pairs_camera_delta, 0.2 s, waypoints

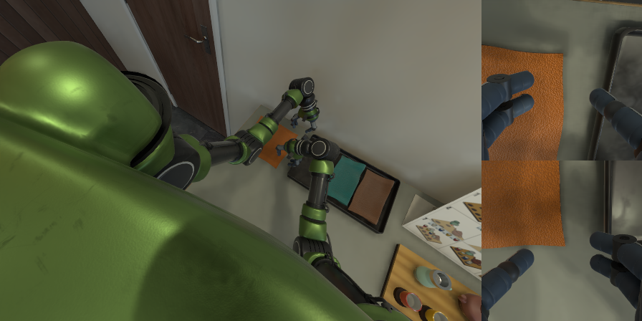R 211 -12 783, -7 29 95, 79 60 -12, 50, tips 0 -34 146, 12 33 147, -12 33 147. L 314 -170 858, 5 39 92, 80 54 -27, 50, tips 0 34 146, 12 -33 146, -12 -33 147. Base. Head 37 65. Camera 807, 0 -42 -91

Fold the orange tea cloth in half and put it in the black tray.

R: position x=-37 y=-19 z=+12 rotation rx=-2.1 ry=+0.4 rz=-0.2 grip=+1 thumb thumb_x=+0 thumb_y=-1 thumb_z=+0 index index_x=+0 index_y=+0 index_z=+0 middle middle_x=+0 middle_y=+0 middle_z=+0 | L: position x=-35 y=-18 z=+10 rotation rx=-2.6 ry=+0.0 rz=+0.0 grip=-1 thumb thumb_x=+0 thumb_y=+0 thumb_z=+0 index index_x=+0 index_y=+0 index_z=+0 middle middle_x=+0 middle_y=+0 middle_z=+0 | base forward=+0 left=+0 turn_left=+0.0
